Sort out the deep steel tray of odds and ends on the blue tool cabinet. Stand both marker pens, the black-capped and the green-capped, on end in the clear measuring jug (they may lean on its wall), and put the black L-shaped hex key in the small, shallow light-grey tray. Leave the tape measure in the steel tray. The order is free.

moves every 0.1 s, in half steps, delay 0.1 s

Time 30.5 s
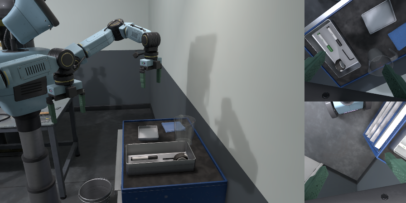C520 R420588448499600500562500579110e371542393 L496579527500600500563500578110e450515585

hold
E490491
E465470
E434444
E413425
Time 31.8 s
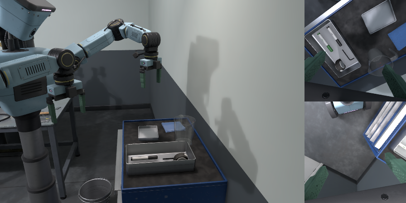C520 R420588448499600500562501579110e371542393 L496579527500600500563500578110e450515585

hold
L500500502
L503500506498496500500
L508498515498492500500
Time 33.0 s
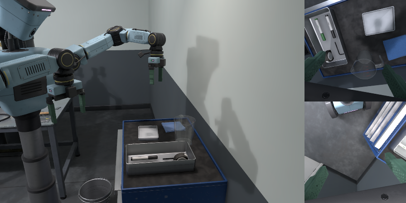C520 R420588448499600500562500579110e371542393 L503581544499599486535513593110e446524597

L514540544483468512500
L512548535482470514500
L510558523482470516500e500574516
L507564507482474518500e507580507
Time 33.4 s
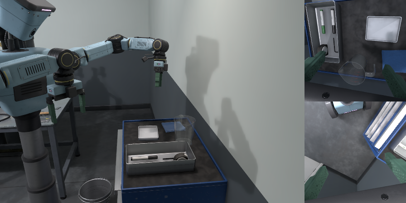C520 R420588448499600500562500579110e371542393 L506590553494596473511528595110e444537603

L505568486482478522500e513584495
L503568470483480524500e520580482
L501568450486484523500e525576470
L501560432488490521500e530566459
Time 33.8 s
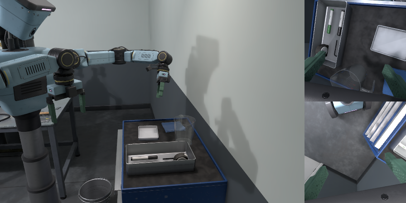C520 R420588448499600500562500579110e371542393 L507605549484590458489540591110e447555602

L501552418490494521500e536558447
L502540406492498521500e539546436
L501530398496502518500e542534428
L499518391499504514500e542524422
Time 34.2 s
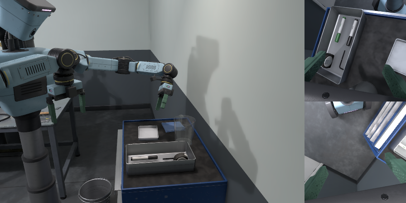C520 R420588448499600500562501579110e371542393 L507615530472583452480544587110e454567591

L495508391503506512500e541514418
L491502394509508511500e537502415
L484500402515510512500e535492411
L481498414521510510500e529480415
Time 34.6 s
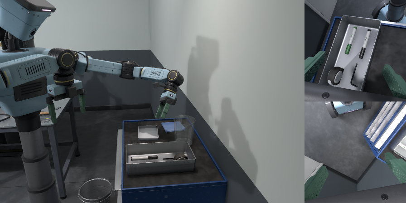C520 R420588448499600500562501579110e371542393 L506617507461581457480539590110e463571573

L482492422524510504500e525474418
L485484432524508500500e520470424
L490478443524506497500e515466429
L495474453523506494500e511464435
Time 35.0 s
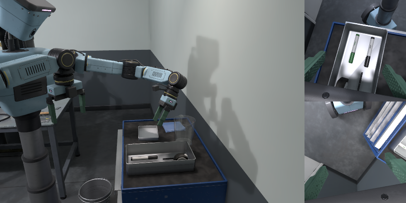C520 R420588448499600500562501579110e371542393 L502615491456586474485521597110e469566555

L498472462521504492500e508466443
L499472470521502492500e503464452
L500474476517502492500e502464460
L502478482513500491500
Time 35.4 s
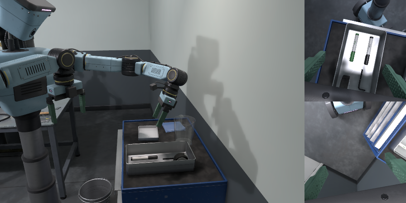C520 R420588448499600500562501579110e371542393 L502609483460591490489506599110e470558543

L501482486511500493500
L503488492506500497500
L502494496504500498500
hold
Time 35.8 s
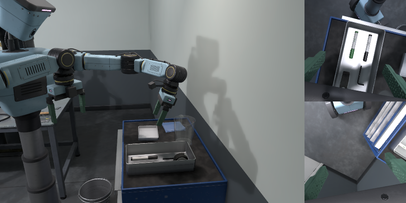C520 R420588448499600500562501579110e371542393 L502606481464593496489500599110e470554537

hold
hold
R500506500 L498504498
R500518500e500518500 L500518498e500514502
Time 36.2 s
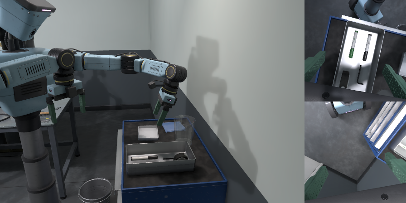C520 R420588448499600500562500579110e371542393 L502606481464593496489500599110e470554537

R500534500e500534500 L500534500e500532502
R500548500e500546500 L500548500e500546502
R500554500e500550500 L500554500e500548502
R500554500e500550500 L500554500e500550500
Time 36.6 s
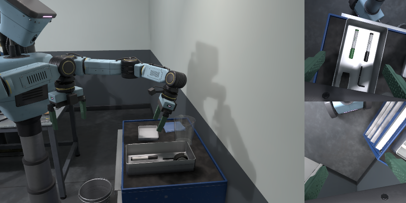C520 R420596448499600500562501579110e371548393 L502614481464593496489500599110e470559537

R500550500e500548500 L500550500e500548502
R500544500e500546500 L500544500e500546502
R500544500e500546500 L500544500e500544502
R500542500e500544500 L500542500e500544500
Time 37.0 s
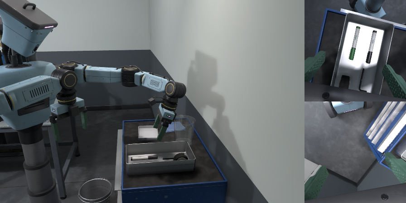C520 R420607448499600500562500579110e371559393 L502624481464593496489500599110e470570537

R500534500e500538500 L500534500e500540500
R500520500e500524500 L500520500e500526502
hold
hold
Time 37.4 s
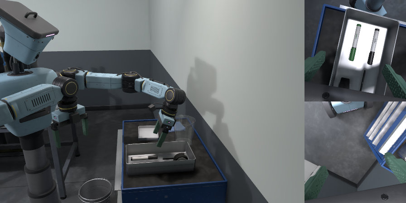C520 R420613448499600500562501579110e371567393 L502631481464593496489500599110e470578537

hold
hold
hold
L500522500500500500460
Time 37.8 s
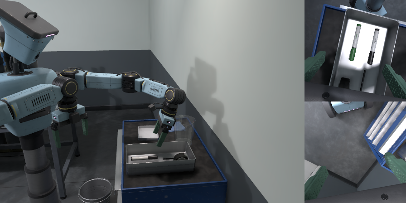C520 R420613448499600500562500579110e371567393 L502630481464593496489500599110e470578537

L500544500500500500460
L500554500500500500460
L500554500498500500460
L500552500498500500462
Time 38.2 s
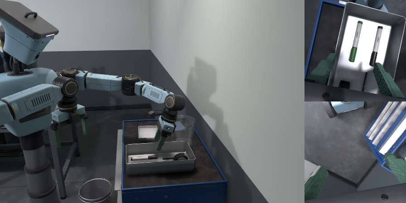C520 R420613448499600500562501579110e371567393 L502639481464593496489500599066e470581537

L500552502
L500554500
L502554500
L502550500
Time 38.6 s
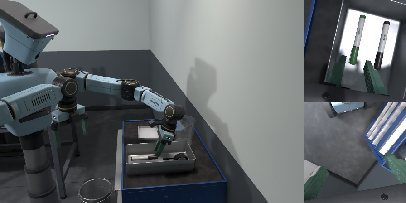C520 R420613448499600500562501579110e371567393 L502651481464593495489501599035e469587536

L500542500
L500524500
hold
L500500500500500498500
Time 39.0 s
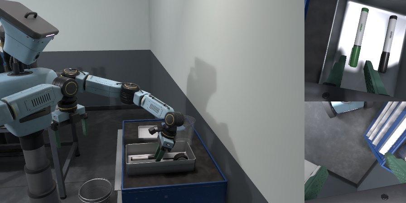C520 R420613448499600500562501579110e371567393 L502658481464593496489501599035e468591533

hold
hold
L500514500
L500530500
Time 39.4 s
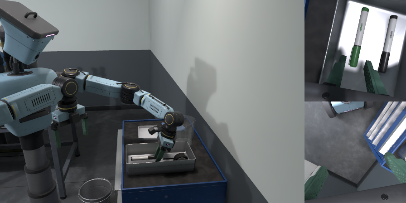C520 R420613448499600500562501579110e371567393 L502658481465593496489501599035e468591534

L500538500
L500538500500502500500
L500530500
L500522500
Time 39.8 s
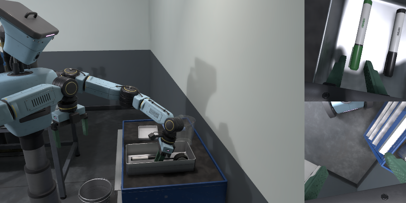C520 R420613448499600500562501579110e371567393 L502666481464593496490501599035e467595531

hold
hold
hold
L500502500500500500465
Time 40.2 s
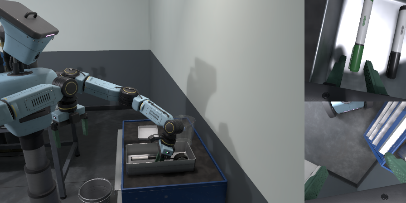C520 R420613448499600500562501579110e371567393 L502668481465593496490500599035e467596530

hold
hold
L500502498
hold
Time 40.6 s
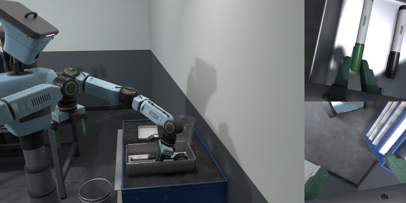C520 R420613448499600500562501579110e371567393 L502668481464593496490500599019e467596530

hold
L502486500500500496500
L504458502501500492500e514468536
L514432516502498482500e520450560
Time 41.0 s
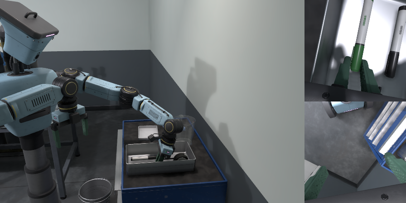C520 R420613448499600500562500579110e371567393 L502665481466594497490500600019e467596531

L527420535505498474500e514446576
L537416550505498468500e510444579
L544420557506498464500
L546424559506498462500
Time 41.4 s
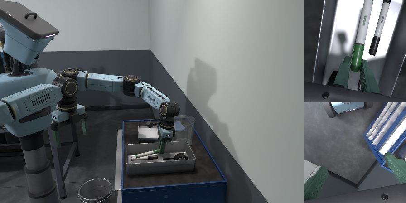C520 R420613448499600500562500579110e371567393 L509648489487599499489500599019e470584546

L548426561506500462500
L548424563506500462500
L548424561506498464500
L548424561506498462500
